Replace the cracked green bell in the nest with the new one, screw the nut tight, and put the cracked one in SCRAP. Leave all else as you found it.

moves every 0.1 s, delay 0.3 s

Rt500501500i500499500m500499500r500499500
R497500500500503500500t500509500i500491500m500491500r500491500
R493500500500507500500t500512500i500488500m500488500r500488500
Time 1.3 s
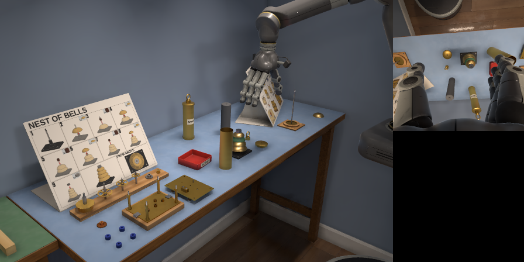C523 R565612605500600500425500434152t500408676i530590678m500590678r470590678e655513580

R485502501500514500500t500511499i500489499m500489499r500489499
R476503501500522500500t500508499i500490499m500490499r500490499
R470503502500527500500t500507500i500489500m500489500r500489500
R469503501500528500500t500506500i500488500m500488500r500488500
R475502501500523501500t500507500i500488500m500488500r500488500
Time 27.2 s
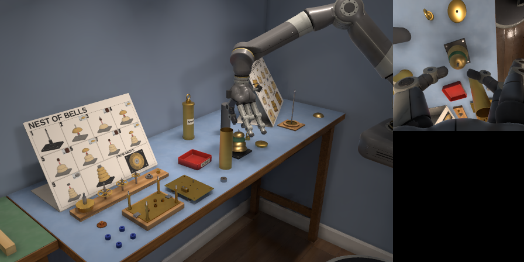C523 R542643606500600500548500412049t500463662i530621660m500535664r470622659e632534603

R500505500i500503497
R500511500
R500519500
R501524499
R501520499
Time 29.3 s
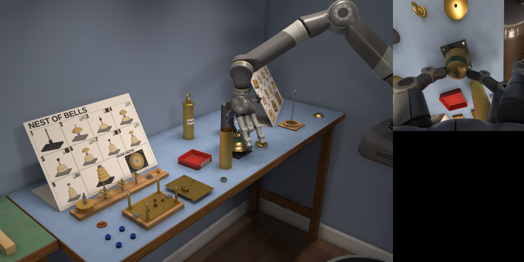C523 R542655606500600500548500412039t500464659i530618662m500527659r470614666e629539605

Ri500492505
R500497500i500492505
R500493500i500493504r500504497
R501485500t500503499i500494503
R501479500
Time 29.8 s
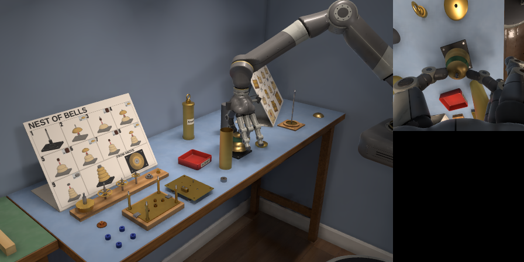C523 R542655606500600500548500412037t500466658i530606670m500526660r470606672e629539605

R500479500
R500484500
R500491500
hold
hold
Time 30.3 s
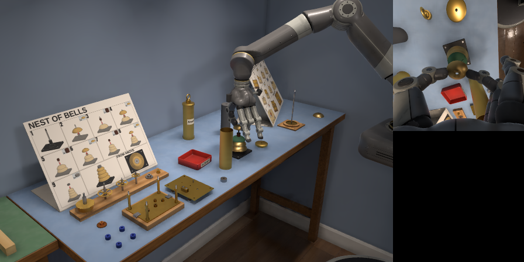C523 R542645606500600500548500412036t500466658i530600673m500526660r470606672e632535603

hold
R498494495
R495486488500500499500
R491475477
R487468469
R485469460501500499500
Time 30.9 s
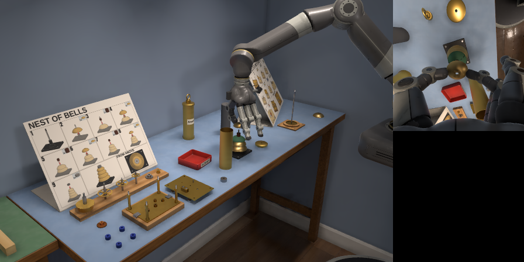C523 R541643604500600500548500412036t500466658i530600673m500526660r470606672e631534601

R483477454501500498500
R480489451
R479498449500500498500t500504499m500495498
R480502448501500498500
R480506448
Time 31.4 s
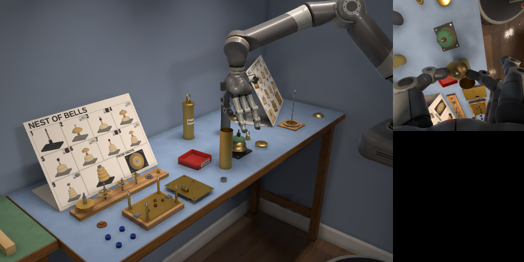C523 R532629580502600501548500412036t500466658i530600673m500526660r470606672e625534590

R481517452501500499500
R484529459
R488542470e478526491
R492549480
R495551488
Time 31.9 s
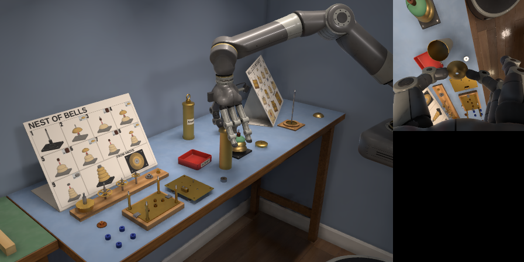C523 R521636554506600503547500412036t500466658i530600673m500526660r470606672e610545577

R496549490
R497538493500500500500
R499523497
R500510498
hold
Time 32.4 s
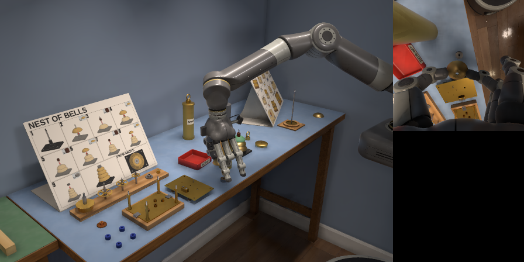C523 R518661546506600503547500412036t500466658i530600673m500526660r470606672e601559574

hold
R500499501
hold
hold
R500506500502500496500
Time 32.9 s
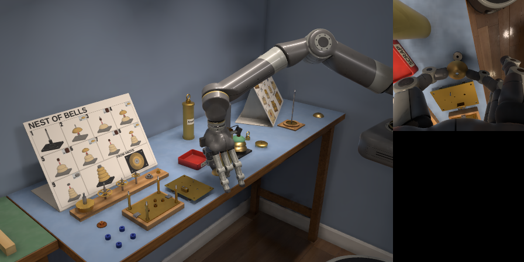C523 R518665545506600503547500412036t500466658i530600673m500526660r470606672e600560574

R499513500504500492500
R498517499505500492500
R499516499504500494500
R501512500502500497500
R501508501t500502500r500504497
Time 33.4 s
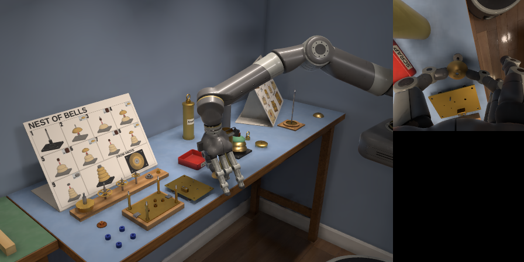C523 R518669545515599508547499412036t500466658i530600673m500526660r470606672e596568568

R500504501t500501500m500498500r500502499
Rt500499500m500501500r500501500
Rt500498500m500503500
Rt500496500m500504500
Rt500495501m500505500r500499501
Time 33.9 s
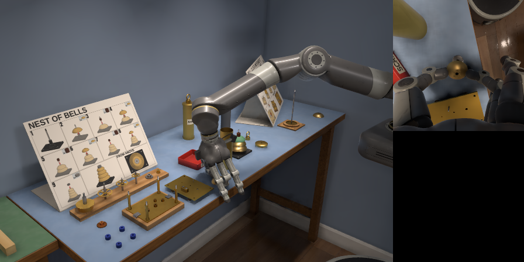C523 R518673545518598509547500412037t500466658i530600673m500526660r470606672e594572566

Rt500495504i500512493m500508503r500509494
Rt500498503i500518489r500512491
Rt500500501i500519488r500509493
Ri500512491r500505496
Ri500507494r500506495
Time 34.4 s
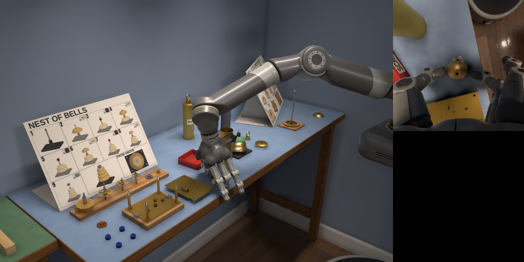C523 R518673545518598509547500412051t500460661i530610668m500535662r470612667e594572566

Rr500513489
Ri500503498
hold
Rr500505496
R500498500r500505496
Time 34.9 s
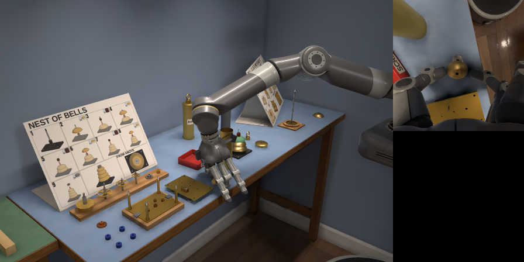C523 R518673545518598509547500412051t500462661i530624658m500536663r470620661e594572566

R501491500499500502500r500503497
R501480501497500505500t500504497m500496497r500501499
R502465505497500506500t500512497m500489497
R504452507498500504500t500508499m500493499
R505445509498500502500t500501499i500498501m500498498r500500499
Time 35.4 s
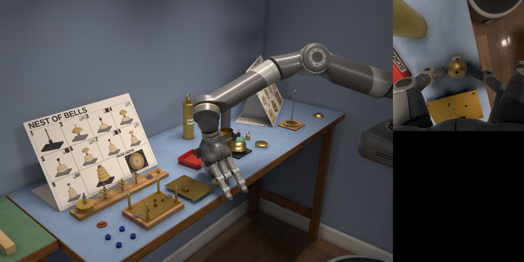C523 R518669545514599508547500412050t500462660i530624657m500535662r470623658e597567569

R505443513t500504500i500500499m500497500r500502498
R508445520499500500500t500504500i500500499m500497499r500502498
R511451528499500501500t500506499i500496503m500494498r500499500
R516465540499500501500r500496504
R520479550499500501500i500494505m500497499r500494505e527477529
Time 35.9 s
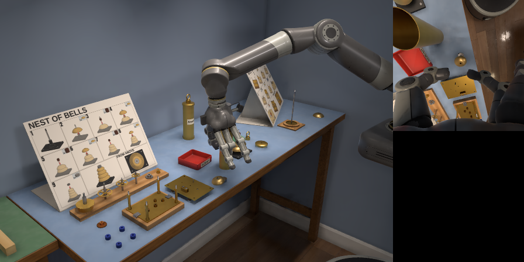C523 R521637553508600504548500412031t500472658i530623657m500526660r470621660e607548574

R521491555499500502500t500500501i500504497m500501502r500507493
R522498557499500502500t500499500i500504497m500499501r500508493
R522506555498500502500t500499500i500505497m500501501r500508493
R521513553498500503500i500503498r500503497
R519523549r500504496
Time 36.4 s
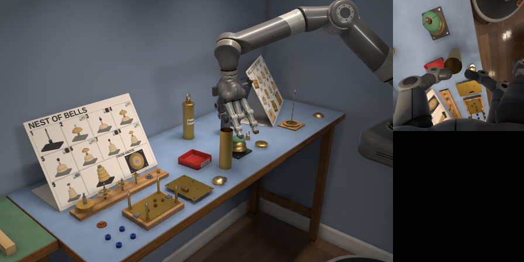C523 R531629579504600503548500412026t500474658i530622659m500523660r470619662e623535589

R517529543499501502500r500502498
R512526531
R508516520500500501500
R505507509
hold
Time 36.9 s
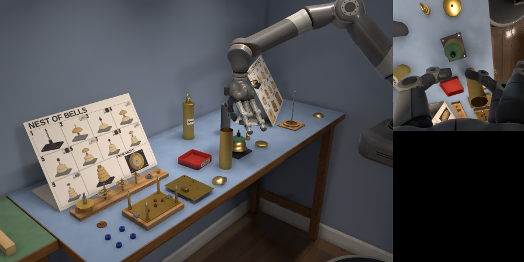C523 R541641604500600500547500412026t500474657i530625657m500524660r470625657e632534602

R500500500500500500500
hold
R500501500
R500506500
R500513499
R499521499
R499526500
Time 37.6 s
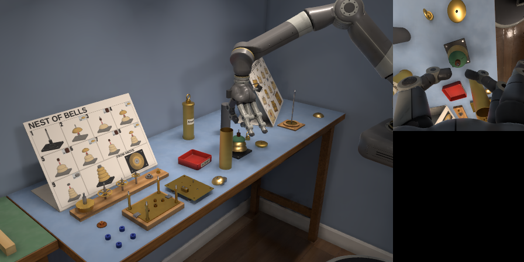C523 R542644606500600500548500412027t500474657i530625657m500524660r470625657e632535603

R500522500
R501514500
R501506500
hold
hold
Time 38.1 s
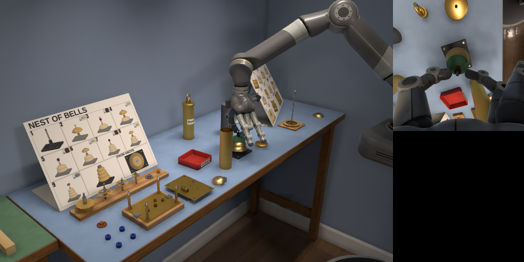C523 R541655606500600500548500412027t500474657i530625657m500524660r470625657e628539605

R500499500t500504501m500496501
Rt500505501
Rm500495500
Rt500504500m500495500
Rt500503500m500495500
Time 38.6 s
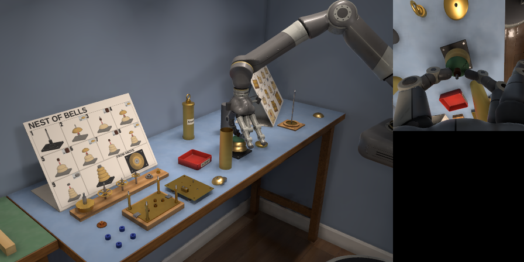C523 R542656606500600500548500412022t500476658i530625657m500521660r470625657e628539605

Rt500503500m500495500
Rt500498500m500495500
Rt500500499m500499499
Rt500502498i500498502m500497498r500497503
Ri500494505r500493506
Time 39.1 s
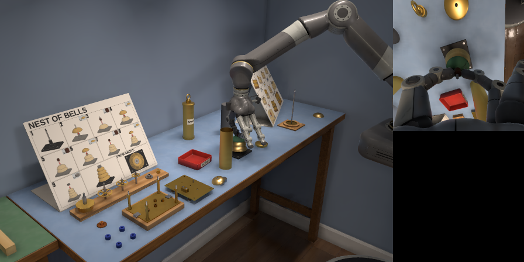C523 R542656606500600500548500412013t500479659i530625657m500515661r470625657e628539605

Rt500503499i500492507m500497499r500493506
Ri500493506r500493506
Rt500503499i500494505r500493505
Ri500496503m500496498r500495504
hold
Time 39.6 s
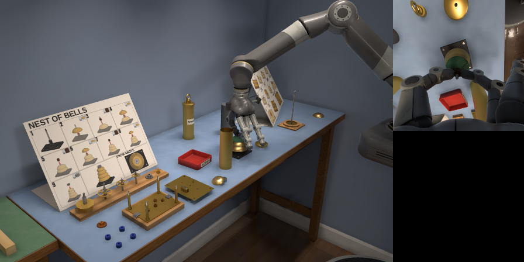C523 R542656606500600500548500412011t500479658i530617663m500514660r470617664e628539605

Rr500497502
R500497500r500500499
R500492500
R500484500r500498501
R500477500r500493504
